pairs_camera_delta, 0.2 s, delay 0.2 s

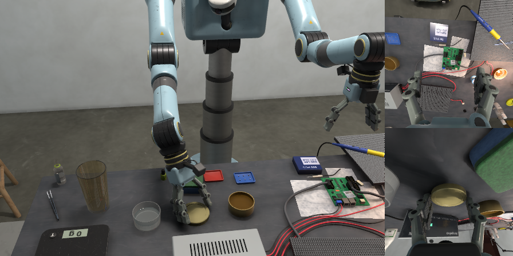R 11 228 907, 33 93 15, 75 -36 56, 73. L 428 1 915, 0 84 55, 99 -6 9, 104. Camera 696, 0 -84 -54

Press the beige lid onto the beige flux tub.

R: position x=+14 y=-33 z=-12 rotation rx=+0.1 ry=-1.7 rz=-1.1 grip=-13 | L: position x=+0 y=+0 z=+0
